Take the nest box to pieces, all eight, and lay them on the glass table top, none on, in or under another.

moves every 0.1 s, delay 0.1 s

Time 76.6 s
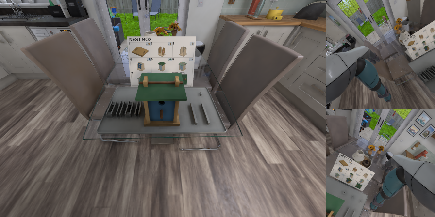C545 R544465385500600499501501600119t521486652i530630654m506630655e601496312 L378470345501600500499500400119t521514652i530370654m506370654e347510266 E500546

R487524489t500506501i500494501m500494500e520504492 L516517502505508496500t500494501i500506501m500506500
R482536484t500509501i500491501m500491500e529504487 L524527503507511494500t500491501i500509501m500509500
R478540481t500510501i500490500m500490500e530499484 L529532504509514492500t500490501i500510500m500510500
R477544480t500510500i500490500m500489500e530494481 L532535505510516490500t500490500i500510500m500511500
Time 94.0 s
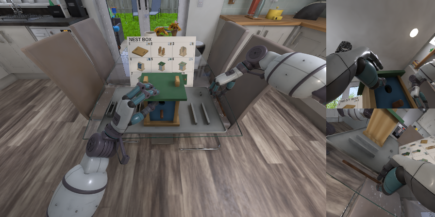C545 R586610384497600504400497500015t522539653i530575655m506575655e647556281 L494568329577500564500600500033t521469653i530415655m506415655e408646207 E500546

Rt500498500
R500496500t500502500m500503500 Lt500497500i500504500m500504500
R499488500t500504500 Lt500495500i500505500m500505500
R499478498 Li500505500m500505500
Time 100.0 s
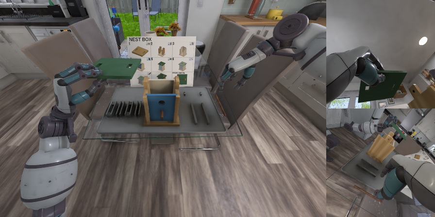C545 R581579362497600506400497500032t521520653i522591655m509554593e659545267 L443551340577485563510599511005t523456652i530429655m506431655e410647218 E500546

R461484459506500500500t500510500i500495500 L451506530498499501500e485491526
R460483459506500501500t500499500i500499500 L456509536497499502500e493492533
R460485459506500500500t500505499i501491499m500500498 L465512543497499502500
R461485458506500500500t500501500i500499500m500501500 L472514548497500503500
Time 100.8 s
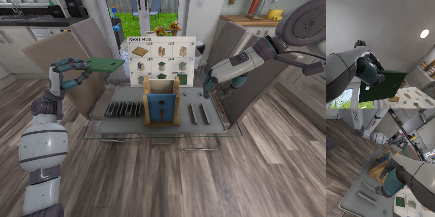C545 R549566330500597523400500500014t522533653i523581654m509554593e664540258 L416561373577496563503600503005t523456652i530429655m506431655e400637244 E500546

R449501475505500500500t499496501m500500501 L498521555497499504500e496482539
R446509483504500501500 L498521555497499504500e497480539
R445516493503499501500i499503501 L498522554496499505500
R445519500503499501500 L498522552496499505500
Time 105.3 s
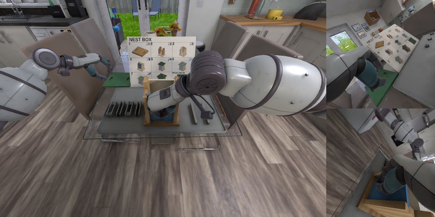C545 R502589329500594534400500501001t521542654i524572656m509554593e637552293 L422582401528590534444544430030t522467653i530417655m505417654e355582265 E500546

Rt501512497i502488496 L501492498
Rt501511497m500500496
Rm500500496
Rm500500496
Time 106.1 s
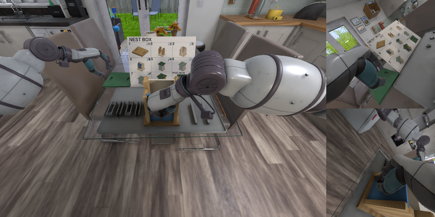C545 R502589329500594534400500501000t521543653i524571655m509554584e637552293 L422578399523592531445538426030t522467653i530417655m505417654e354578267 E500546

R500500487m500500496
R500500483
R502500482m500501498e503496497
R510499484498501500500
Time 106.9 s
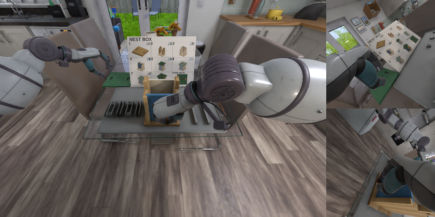C545 R509588318501596529400500504000t521543653i524571655m509555579e645550285 L422577399523592531445539426030t522467653i530417655m505417654e354578267 E500546

R557495505487509501500e535486452
R555497512489511501500e530487455
R552499521492514500500e522490463
R543503532497517498500e513495477
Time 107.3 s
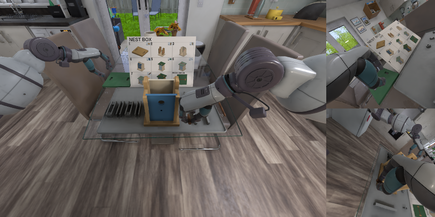C545 R532587320501599513401499517000t521543653i524571655m509555578e659546266 L422578399523592531445539426030t522467653i530417655m505417654e354578267 E500546

R534505541501519497500e505497490 L502499500499499500500
R528507545503520497500e502498497 L512495495498497501500
R526507546504520497500 L524489489496495501500
R525506546505519497500 L539482483495492502500
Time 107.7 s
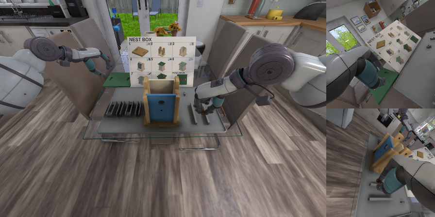C545 R547588334507599510409502540000t521543653i524571655m509555578e663544259 L424577399522593530446537424030t522467653i530417655m505417654e354577267 E500546

R525506547505519497500t503511497 L548477480494489502500
R525507547505520497500 L552475478493488503500
R525507547506520497500 L552476477492488503500
R524507547506519497500e493502512 L552476477492489503500
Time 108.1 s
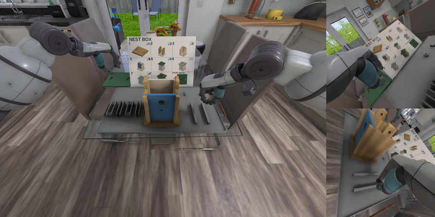C545 R558591352513598512423502563000t521543653i524571655m509555578e661545262 L441569391516596525456530415030t522467653i530417655m505417654e358575274 E500546

R524506547506519497500 L552476478493489502500
R524506547506520497500 L552475478493488502500
R524507547506520497500 L552476478492488503500e536482544
R525507547506519497500 L552476478492488503500
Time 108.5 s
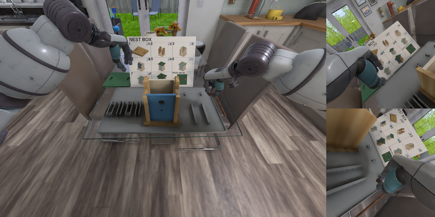C545 R568594371520597514442500582000t521543653i524571655m509555578e658547267 L461560382510598518471520406030t522467653i530417655m505417654e369572289 E500546

R525506547506519496500 L552476478492489503500
R524507547505519496500e484505523 L554480477492489503500e545470542
R522508545505519497500e483505523 L554486477492489503500e536455536
R518513538505516497500e484507519 L551503479493490503500e526451527
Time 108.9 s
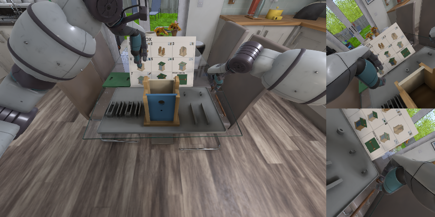C545 R579597389528595513466498594000t521543653i524571655m509555579e653550275 L481551372504600508486509401030t522467653i530417655m505417654e386563306 E500546

R514519528504512497500 L546518481495492502500e518457518
R507522517503507498500 L536526485496495501500e512470511
R502522508 L524522490497497500500e507480506
R499521502 L512513495e503491502
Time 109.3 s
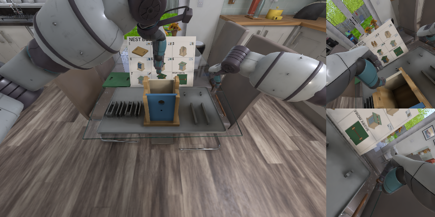C545 R586603401532594511483495598000t521543653i524571655m509555578e647553281 L499555364500600501498501400030t522467653i530417655m505417654e395545315 E500546

R499519500 L504505498
R499512500 L501501500500500499500
L500500500
hold
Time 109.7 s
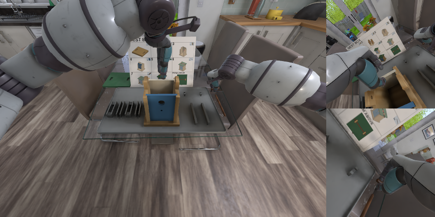C545 R586610401533594512483494598000t521543653i524571655m509555578e647556281 L503559363500600500499500400030t522467653i530417655m505417654e396543316 E500546

hold
hold
Rt502505498i501495498 L498510501
Rt501500500i500499500 L497519500500499501500
Rt500499500i500501500 L497523500
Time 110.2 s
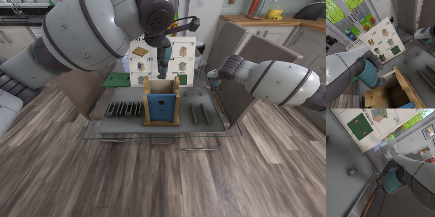C545 R586610401533594512483493598000t521543653i524571655m509555578e647556281 L503560363501600500499500400030t522467653i530417655m505417654e395544315 E500546

L499520500
Rt500499500i500500499 L499519501
Rt501498500i500501499 L500517500
Rt500493500i499505499m500500501 L500510500e496503498
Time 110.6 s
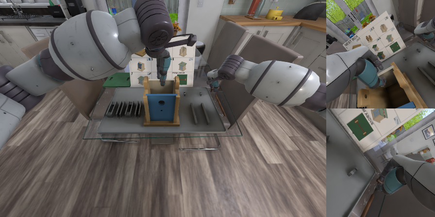C545 R586610401533594512483493598001t520543653i524573655m509555578e647556281 L502568363500600500500500400030t522467653i530417655m505417654e394549314 E500546

Rt501489501i498510500m500500502 L500504500
Rt502487501i499508500m500499509
Rt502489501i499504500m500499506
Rt502492501m500497506
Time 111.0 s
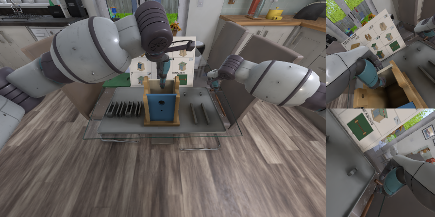C545 R586610402533594512483493598013t520535653i523582655m509555582e647556281 L502571363500600500500500400030t522467653i530417655m505417654e394550314 E500546

Rt502495501i500499500m500498505
R500497500 Lt500498500i500504500m500503500
R500487500t503497501 Lt500496500i500505500m500504500
R500474497500501501500t502500500m500501502 Li500505500m500504500
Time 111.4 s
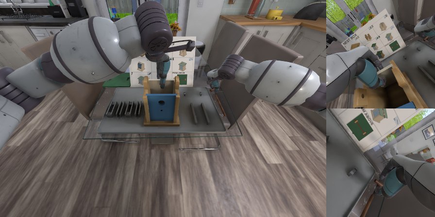C545 R586610401533594512483494598017t521529653i523582655m509552590e647556281 L502571363500600500500500400029t522467653i530418655m506417654e394550314 E500546

R500464491499502504500t500505500 Lt500497500i500506500m500504500
R501460483498504508500t499506499m500501502e512484489 Lt500497500i500506500m500504500
R503458473496506513500t499505500m500501502e516482483 Lt500497500i500506500m500504500
R503458467495507516500t499503500e519483478 Lt500497500i500506500m500505500
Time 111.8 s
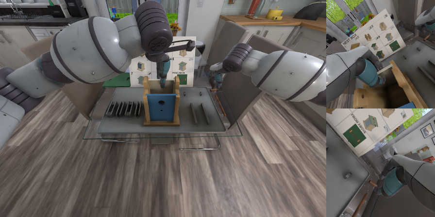C545 R585598398528595510486494599015t522532653i523582655m509553592e649552279 L502571363500600500500500400018t522462653i530425655m506423654e394550314 E500546

R503459465494508517500e519485476 Lt500497500i500506499m500505500
R502465469495507515500 Lt499497500i500501499m500505500
R502471475495506512500 Lt499496500i500500499m500505500
R501482484496504508500 Lt500496500m500502500
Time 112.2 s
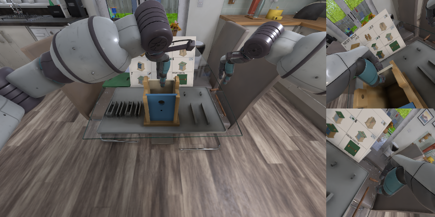C545 R585582385508600503497497600013t522535653i523581654m509554593e656545270 L502571363500600500500500400009t522459653i530429655m506428654e393550314 E500546

R501491492 Lt500496500m500499500
R500498498499500502500 Lt500497499i500503499m500503499
L500501500t501491497i500508498m501506498
R500501501 Lt502485495i500512496m501508497
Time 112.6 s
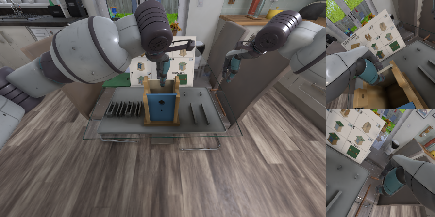C545 R585577380500600500500500600013t522535653i523581654m509554593e658544267 L502571363500600500500500400007t521456653i530428655m505428655e394550314 E500546

Lt502483494
Lt502483494i499512495m500508496
L500499499i499511496
L500491499
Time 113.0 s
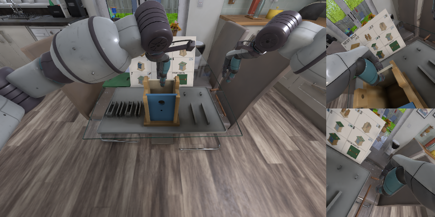C545 R585577380500600500500500600013t522535653i523581654m509554593e658544267 L502571363500600500500500400004t522455653i530430654m506430655e394550314 E500546

L500482500m501508497
L500473500
L500468500
L500460500e502467504
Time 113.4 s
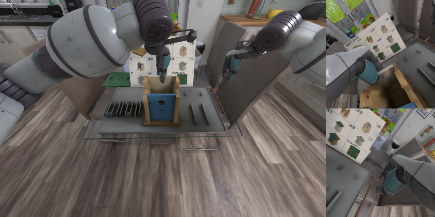C545 R585577380500600500500500600013t522535653i523581654m509554593e658544267 L502564363500600500500500400004t522455653i529430654m506430655e394547314 E500546

L500454500e499453502
L500448500e499443500
L500449499e500447498
L500450500e503455498
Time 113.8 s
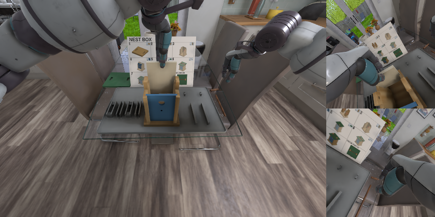C545 R585577380500600500500500600012t522535653i523581654m509554593e658544267 L502545363500600500500500400004t522455653i529430654m506430655e395531316 E500546

L500452500e501455495
L500459500e501462495
L500469500e503472496
L500483500
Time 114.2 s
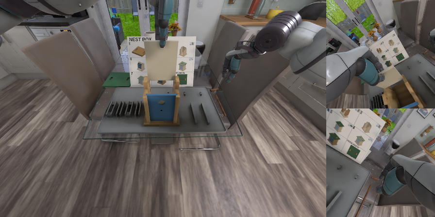C545 R585577380500600500500500600012t522535653i523581654m509554593e658544267 L502528363500600500500500400004t522455653i529430654m506430655e395513314 E500546

hold
hold
hold
hold
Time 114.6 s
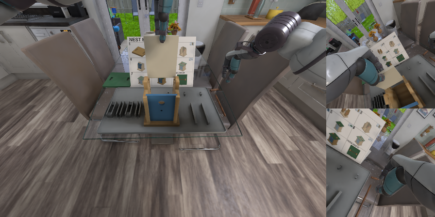C545 R585578380500600500500500600012t522535653i523581654m509554593e658544267 L502525363500600500500500400004t522455653i529430654m506431655e396510313 E500546

Rt500498500i500502501m499501501
Rt499489502i500514503m499499512
Rt499472503i502529503m498515539
Rt500464500i505538499m497551556
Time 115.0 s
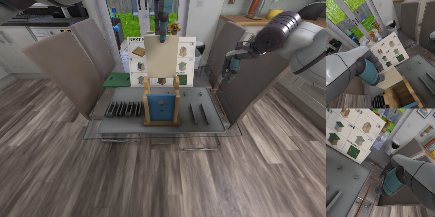C545 R585577380500600500500500600023t521528655i523591657m508553601e658544267 L502525363500600500500500400004t522455653i529430654m506431655e396510314 E500546

Rt501465496i505531496m498567546
Rt501477496i505519496m499553520
Rm500527502
Rm500514499
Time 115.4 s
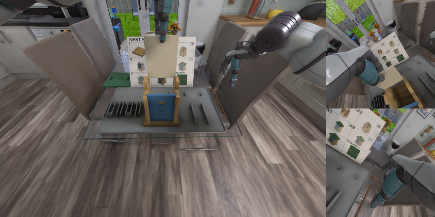C545 R585577380500600500500500600115t521488652i529628654m506619655e658544267 L502525363500600500500500400004t522455653i529430654m506431655e396510314 E500546

hold
hold
Rt500507501i500497501m500495500 L486499502501500500500
Rt500510501i500494501m500491500 L471499504502501500500
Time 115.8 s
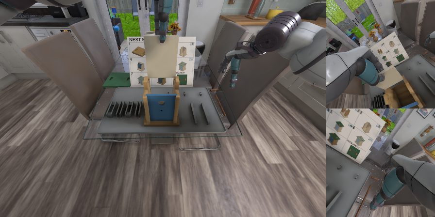C545 R585577380500600500500500600119t522487652i530630654m505629655e658544267 L502525363500600500500500400004t522455653i529430654m506431655e396510314 E500546

Rt500512501i500491501m500488500 L453500506503502500500
Rt500511500i500491500m500489500 L444500507503503499500t500483494e455512473
Rt500511500i500491500m500489500 L439500508503502499500e452512468
Rt499511500i500490500m500489500 L439499508503502500500e452512465
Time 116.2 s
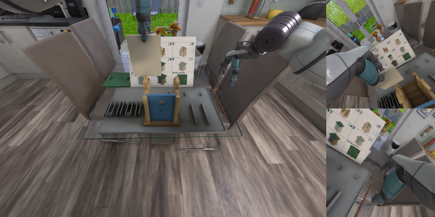C545 R585577380500600500500500600094t522502653i530618655m506615654e659544267 L483525366500600504497504400004t522455653i529430654m506430655e383514306 E500546

Rt500511500i500490500m500489500 L440501509504502500500e455515464
Rt500511500i500489500m500489500 L441501512505503500500e458516463
Rt500510500i500489500m500489500 L444505519507503499500e463516464
Rt500510500i500489500m500489500 L449508527510503499500
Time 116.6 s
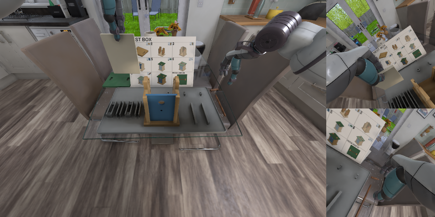C545 R585578380500600500500500600067t522515653i530605655m506601655e658545267 L459526370501600510494510401004t522455653i529430654m506430655e364520293 E500546

Rt500509500i500489500m500489500 L456515535513503499500
R499499500t500508500i500490500m500490500 L463517542515503498500
R490495494t500509500i500489500m500495500 L469520546516503498500
R478490488t500508500i500494500m500495500 L471521548517503497500e486524482
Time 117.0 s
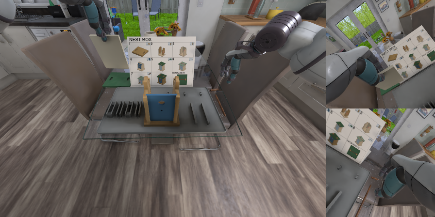C545 R585577380500600500500500600043t521526653i530591655m506588655e658544267 L442531386504596527490527404004t522455653i529430654m506430655e354528281 E500546

R465485481t500503500i500494500m500496500 L473521548518503497500e488522483
R457482476t500499500i500498500m500499500 L472522548518503497500
R453478474t500504499i500494499m500498499 L476523549517503498500
R452480473t500501500i500499500m500499500e485493523 L478527550515502498500
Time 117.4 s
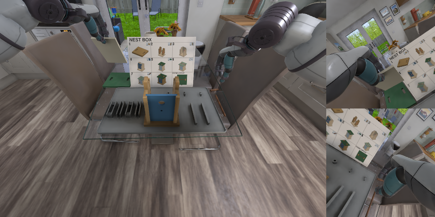C545 R571571373500600500500500600034t521530653i529584655m506584655e656543271 L431539406508588547487548413004t522455653i529430654m506430655e350537276 E500546

R453479474t500502500i500498500m500499500e483491525 L483529551514500498500e507524508
R453480474i500501500e481490527 L487530551513499498500e512525513
R452479474e478490529 L491531551512499498500e517527519
R452479474e475489531 L494533551510498499500e523530523
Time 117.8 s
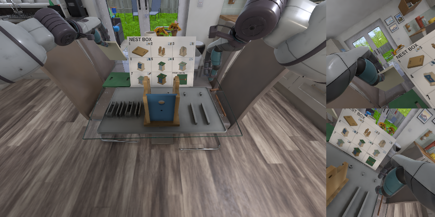C545 R552562362500600500500500600030t521533653i529582655m506583654e650540280 L424549426510578562488562423004t522455653i529430654m506430655e352546278 E500546

R452479474e472488532 L498535551508497499500e528532527
R453479474e469486532 L501535551507496499500e533534529
R453480473e466485533 L503536551506495499500e538535530
R453479473e463484533 L504536551506495499500e543535531
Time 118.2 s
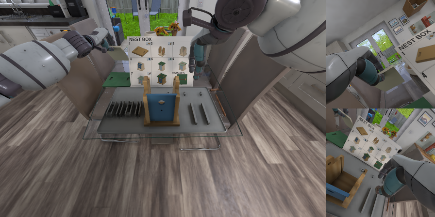C545 R533554352500600500500500600030t521533653i529583654m506583654e640535292 L423562447508572569491569429004t522455653i529430654m506430655e362556288 E500546

R451483473e463475530 L504535551506495499500e548535531
R451491474e466460523 L503536549506495500500e551534530
R453507477e469462519 L504537545505495500500e553532527
R458520480500500500500e469483519 L504539537503495500500e552530523
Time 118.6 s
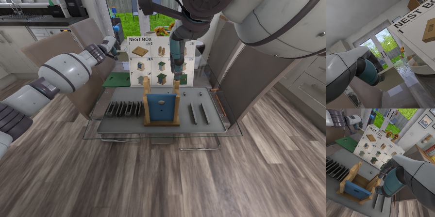C545 R513549341500600500500500600030t521533653i529583654m506583654e626525304 L423576467504567574496574433004t522455652i529430654m506430655e379568300 E500546

R468527485e473502517 L505539523501496500500e540526514
R478522491 L504538510499497500500e525522505
R488513495 L503534500498497500500e512518499
L502531495497498500500e505515497
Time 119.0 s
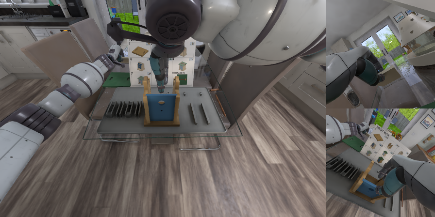C545 R501558336501600500500500600030t521533653i529583654m506583654e615522310 L424591474501567574498574433005t521456653i529431654m506431654e394577306 E500546

L501528494496499500500
L501526494496499499500
L501518497i500507498
hold
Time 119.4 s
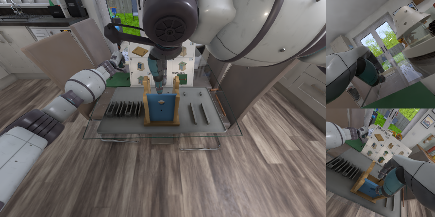C545 R500558336500600500500500600030t521533653i529583654m506583654e614522312 L424601472500570572500572430008t521461654i529434653m506431654e395582304 E500546

Li500504499
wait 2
R502511501500501500500 L500503501498500500500t501488497i500503499m500504498
R503521501 L500504501497500500500t500501500i500501500m500501500
R503527501 L500504502496500500500i500499500m500499500
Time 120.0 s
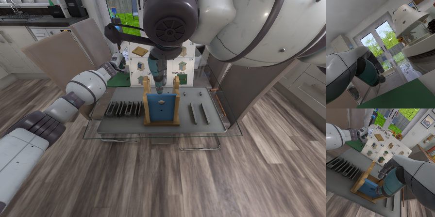C545 R501559336500600500500500600030t521533653i529583654m506583654e614523311 L424603472500570572500572430009t521461654i530433653m506430655e396583304 E500546

R502524501 L500502502
R501521500e502511499 L501501501497500500500t500499500i500499500m500498500
R500517500e502507499 L500501500t500500499i500499500m500498500
R500511499 L500501499498500500500t500504499i500495500m500495500
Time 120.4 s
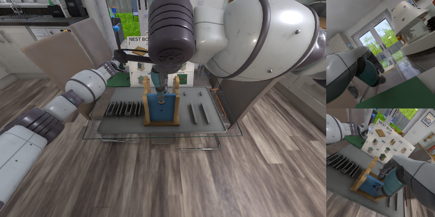C545 R501569336500600500501500600030t521533653i529583654m506583654e616529311 L424604472500573569500569427013t521464654i530432654m506429655e395581305 E500546

R500505500 L500503497497500500500t500506499i500490500m500491500
L501501496497500500500i500487501m500489500
L500498495497500500500t500501500
L500497493
